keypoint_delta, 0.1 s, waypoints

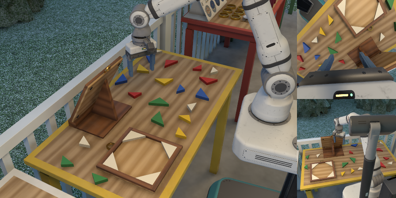R -33 691 1117, 0 100 0, -88 0 -48, 82. Base. Camera 960, 0 60 80, 100 1 0

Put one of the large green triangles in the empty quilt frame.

R539580510497500478507500522 B500500500
